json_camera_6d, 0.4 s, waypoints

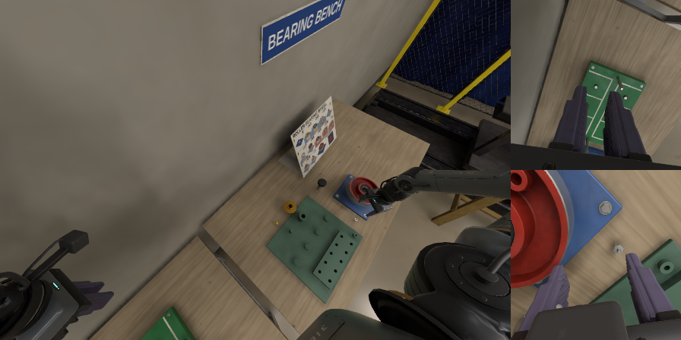R 534 181 820, 0 51 86, 20 84 -50, 60. L -310 247 335, 0 51 86, 86 44 -27, 21. Base. Head -34 59. Camera 1766, 0 -51 -86
{"right": {"position": [0.534, 0.181, 0.820], "rotation": [0.979, -0.177, 0.102, 0.204, 0.842, -0.499], "gripper": 0.060}, "left": {"position": [-0.310, 0.247, 0.335], "rotation": [0.514, -0.737, 0.439, 0.857, 0.440, -0.266], "gripper": 0.021}, "base": [0.000, 0.000, 0.000], "head": [-0.602, 1.031]}

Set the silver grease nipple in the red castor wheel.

{"right": {"position": [0.520, 0.237, 0.847], "rotation": [0.965, -0.225, 0.137, 0.264, 0.829, -0.493], "gripper": 0.060}, "left": {"position": [-0.310, 0.247, 0.335], "rotation": [0.515, -0.737, 0.439, 0.857, 0.440, -0.266], "gripper": 0.021}, "base": [0.000, 0.000, 0.000], "head": [-0.602, 1.031]}
